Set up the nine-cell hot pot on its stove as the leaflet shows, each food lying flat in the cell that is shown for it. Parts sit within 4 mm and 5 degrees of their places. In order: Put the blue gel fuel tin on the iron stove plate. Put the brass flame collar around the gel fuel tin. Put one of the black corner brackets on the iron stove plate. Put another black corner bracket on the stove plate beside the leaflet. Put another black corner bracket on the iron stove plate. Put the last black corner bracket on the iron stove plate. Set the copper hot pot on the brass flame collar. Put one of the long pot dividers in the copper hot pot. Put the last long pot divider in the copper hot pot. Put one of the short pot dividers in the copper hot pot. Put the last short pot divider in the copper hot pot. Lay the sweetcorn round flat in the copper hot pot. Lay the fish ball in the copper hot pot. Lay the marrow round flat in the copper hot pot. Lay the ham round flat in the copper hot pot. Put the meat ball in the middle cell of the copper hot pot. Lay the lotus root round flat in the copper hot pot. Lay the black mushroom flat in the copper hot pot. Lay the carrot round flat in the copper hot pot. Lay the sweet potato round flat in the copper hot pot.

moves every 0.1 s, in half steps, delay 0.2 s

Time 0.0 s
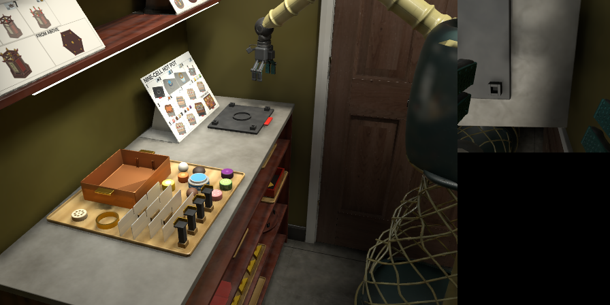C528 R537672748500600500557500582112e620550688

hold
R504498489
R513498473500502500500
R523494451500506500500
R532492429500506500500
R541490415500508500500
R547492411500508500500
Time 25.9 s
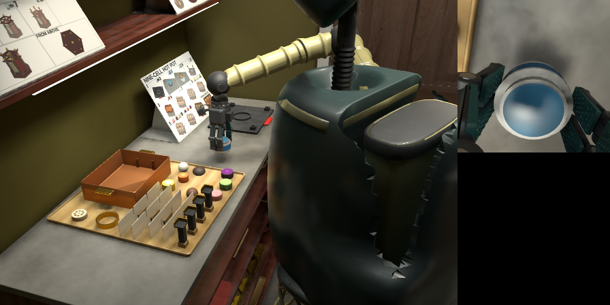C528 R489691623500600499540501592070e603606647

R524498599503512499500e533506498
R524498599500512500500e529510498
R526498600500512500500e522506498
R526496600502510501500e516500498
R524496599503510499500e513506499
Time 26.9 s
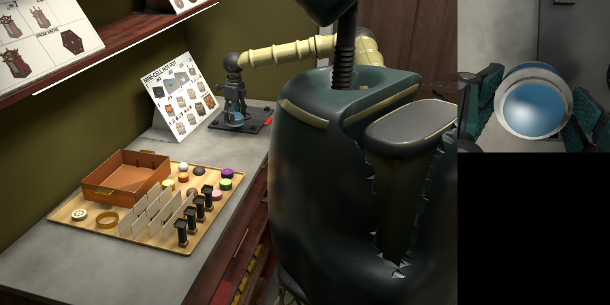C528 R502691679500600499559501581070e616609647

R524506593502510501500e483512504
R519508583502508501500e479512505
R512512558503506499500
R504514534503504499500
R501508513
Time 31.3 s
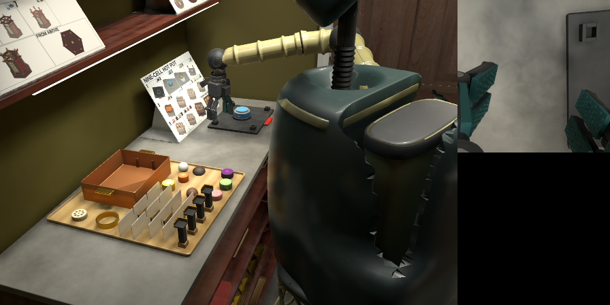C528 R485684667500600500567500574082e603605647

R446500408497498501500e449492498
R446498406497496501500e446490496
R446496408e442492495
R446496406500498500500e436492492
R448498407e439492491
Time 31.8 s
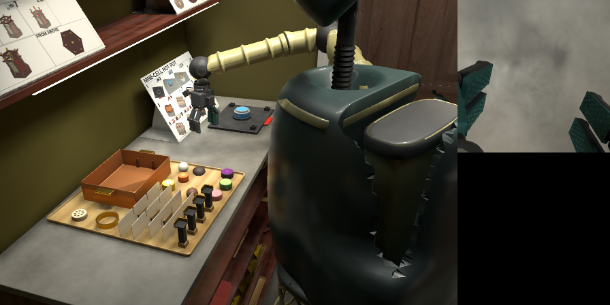C528 R470684641500600500565500576090e589603647

R449496405e438490489
R449496405498498499500e432494487
R447496404e431494484
R448496407499498502500e430494481
R449498410e431496480
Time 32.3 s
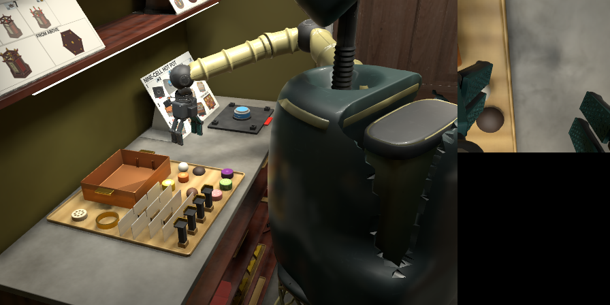C528 R455683615501600500564500577090e571600644

R450498408500498500500e426496475
R449502405500496500500e425498473
R446502406e424496468
R446502406e423500466
R447500411498498499500e425498462
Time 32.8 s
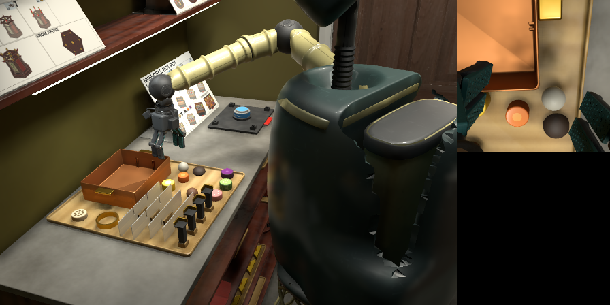C528 R439683587500600500562500578090e546598635

R449500411e425502460
R447500409499498502500e425502456
R446498406499498502500e426500452
R447498411e426502448
R446500413500498500500e426504443
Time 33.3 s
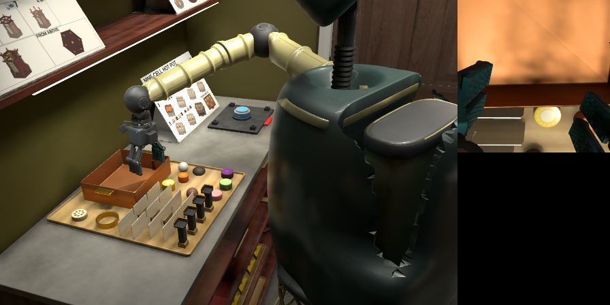C528 R426683564500600500561500579090e528598626

R444502412e430506443
R445500410499498502500e431506439
R447498409e433506435
R452500413501498503500e439504436
R455504418e443510437
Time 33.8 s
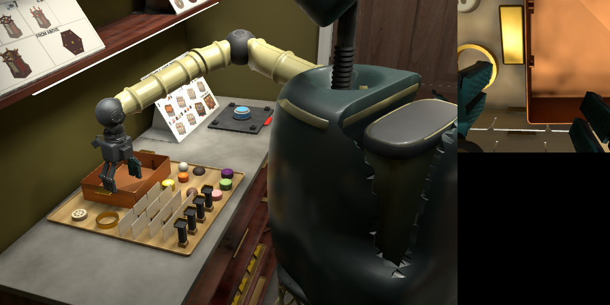C528 R411683539501600500560500580090e508599610

R463510434499498502500e454514448
R476518456e469514464
R489518479e485512483
R497508492
hold
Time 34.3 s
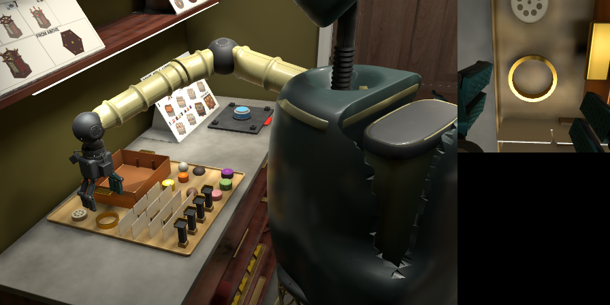C528 R401687521500600500559500581090e493603594

hold
hold
hold
R501500503
hold
R501500503
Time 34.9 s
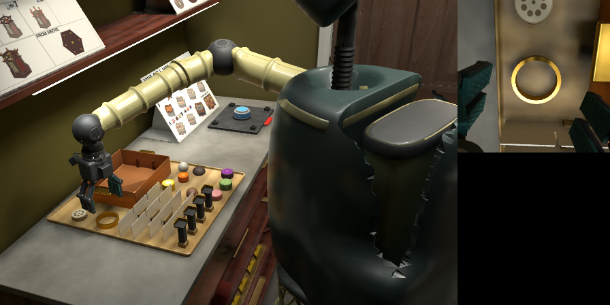C528 R401687521500600500559500581090e493603594

hold
R500500500
R500502500
R502518501
R504534501501498498500
R500542500e493528497
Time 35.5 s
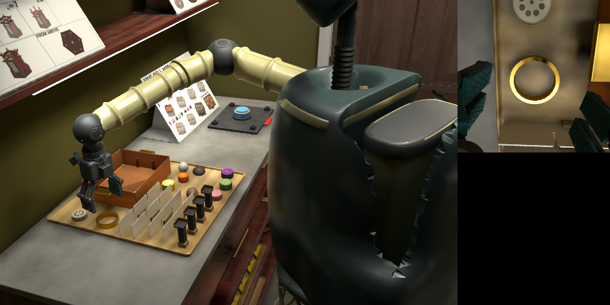C528 R401687522500600500559500581090e493603594

R498546499500500500500e496530500
R501548498e494526498
R500540500e496522499
R500526500e496516499
R500514500e498508499
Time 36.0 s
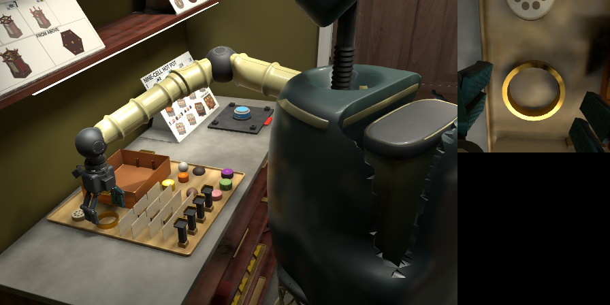C528 R401699522501600500558500581090e492609594

R501506498
hold
hold
R502500501500500500473
hold
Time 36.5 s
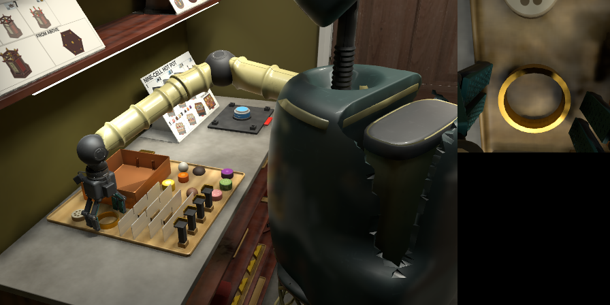C528 R401703522500600500558500581090e492612594

hold
hold
R500496500
R500478500
R501456498500500500495e504478501
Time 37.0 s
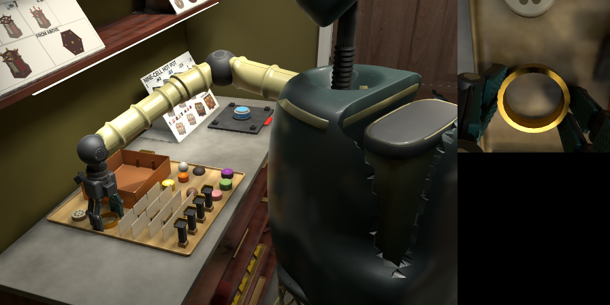C528 R401703522500600500558500581066e492611594

R501438498e506470502
R503428499e509462504
R506428507e512460507
R511438517e519466516
R522460543500498500500e533478536
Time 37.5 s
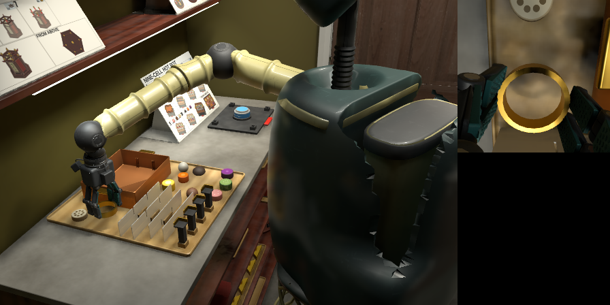C528 R401690522500600500558500581066e493604594

R539484566500496500500e547488555
R547494585498494499500e560492566
R550498592498494499500e563496565
R553502596501494498500e567498565
R554502598501494498500e573500565
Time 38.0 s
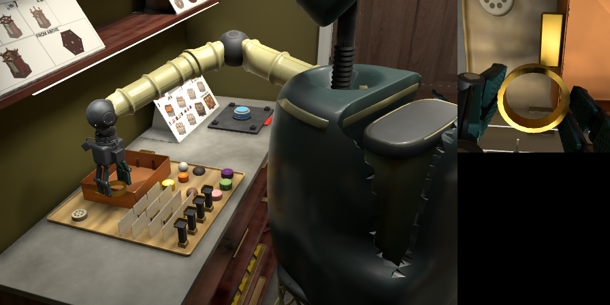C528 R409681536500600500556501583066e504599606

R557502597501494498500e575500561
R559502596501494498500e578500558
R559500592500496500500e580500555
R555498590500496500500e579500550
R552498593501494498500e579502546
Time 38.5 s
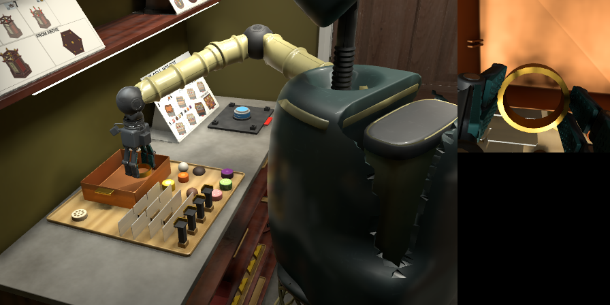C528 R424682562500600500551500586066e525598624

R550500597501494498500e577504540
R552500598501494498500e578502537
R554498594500494500500e579500533
R554500592500494500500e578504530
R554502594503496499500e575508527
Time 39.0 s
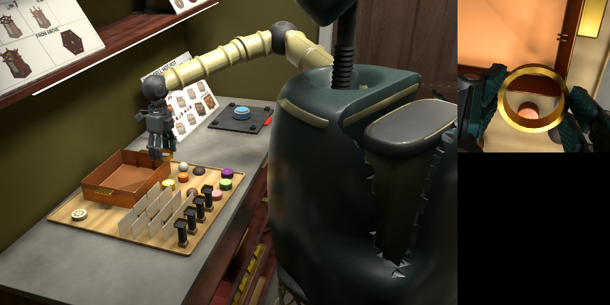C528 R439681589500600499547501588066e547599636

R552504593503496499500e570510523
R552502593500494500500e574506520
R554500592500494500500e573506517
R556502593500494500500e571508515
R555502590501496498500e570508512
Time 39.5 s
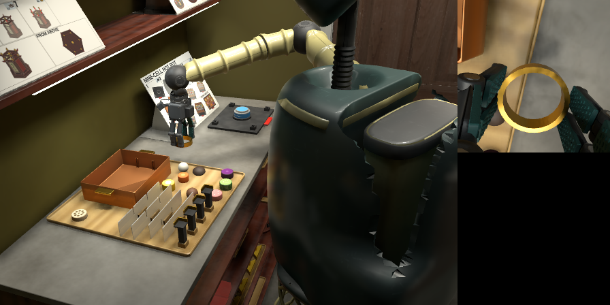C528 R454682615500600499542501591066e569601644

R553498589501496498500e563508509
R553498591501494498500e562504507
R554500592502494501500e558508505
R554502594502494501500e561510504
R553500596e551508502
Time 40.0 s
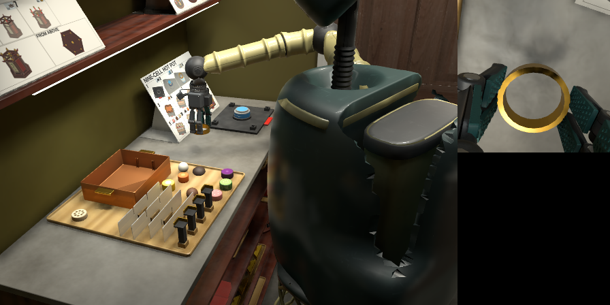C528 R470682640500600499537501593066e588603647

R552500593501496498500e542508501
R552500593501494498500e540510501
R554500594502494501500e539508500
R554500594502494501500e537508499
R556500595502494501500e528508500
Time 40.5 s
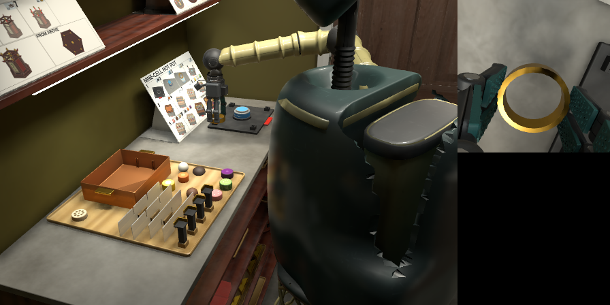C528 R485683667500600499532501595066e602606648

R554500594503494499500e529508498
R554500592503496499500e522512500
R552500587500496500500
R550508582500496500500
R546512574503496499500
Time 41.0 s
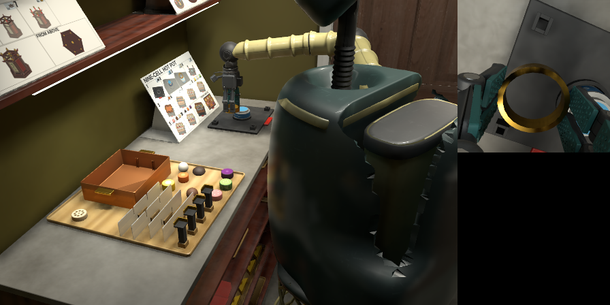C528 R500683693500600499527500596066e610609647

R533520554503496499500e504512500
R518522531e502516501
R506514511e502512501
hold
R498498495
